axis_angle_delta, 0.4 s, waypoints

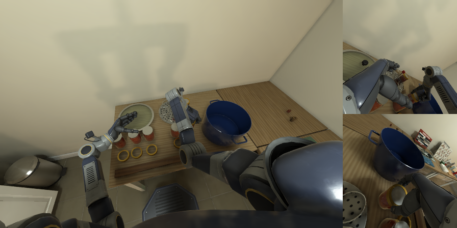R 497 -238 124, 1 0 -100, -46 -89 0, 63, tips 15 9 125, 24 86 125, 6 87 125, -10 43 56, -22 42 51. L 481 91 236, 3 -100 -7, -100 -3 0, 96, tips 15 12 123, 21 -106 124, 4 -106 125, -12 -107 122, -28 -104 102. Base. Camera 107 -18 744, 60 -14 -79, -23 -97 0

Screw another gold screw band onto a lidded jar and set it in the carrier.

right position: 0.0 0.3 4.5; rotation: 0.00 0.00 1.00 26.2; gripper: 4.8; thumb: 0.1 3.5 -0.7; index: -0.2 -1.8 -0.2; middle: 0.0 -1.8 -0.3; ring: 0.0 0.0 0.0; little: 0.0 0.0 0.0
left position: 0.0 0.1 0.0; thumb: 0.0 -0.1 0.0; index: 0.0 0.0 0.0; middle: 0.0 0.0 0.0; ring: 0.0 0.0 0.0; little: 0.0 0.0 0.0
base: 0.0 0.0 0.0
